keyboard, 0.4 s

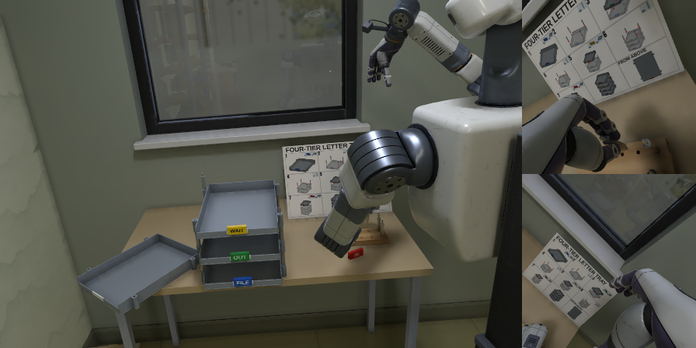R 363 208 1286, 0 100 0, -20 0 98, 96, tips 15 -12 123, 21 106 124, 4 106 125, -13 107 122, -28 104 102. L 331 648 1263, -1 100 5, 36 5 -93, 4, tips 15 -37 124, 23 -53 125, 6 -58 125, -9 -40 61, -21 -40 55. Base. Camera 761, -3 36 93, 100 8 0

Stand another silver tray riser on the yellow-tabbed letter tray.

L> a44 r79 s16 q3 x4 thumb -1 -3 -1 index 0 1 -1 middle 0 3 -1 ring 0 0 -3 little -1 0 -3
